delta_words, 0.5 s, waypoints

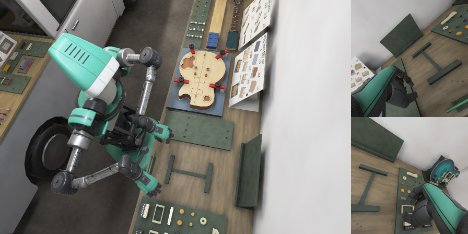R -190 1096 167, 0 100 0, 79 0 -62, 28, tips 15 25 124, 21 68 125, 4 69 125, -12 69 122, -27 71 109. L -155 1167 412, 0 100 0, -97 0 24, 0, tips 20 -31 125, 21 -62 125, 5 -28 82, -11 -59 107, -23 -52 93. Base. Camera 1303, -7 90 43, 100 8 0

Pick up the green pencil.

R near 1 tipaway 0 open 1t500500501i499500500m500500500r500501500l500501500 L near 1 tipaway 0 open 1t500500500i500500500m500497492r499494508l500496505 B450426502
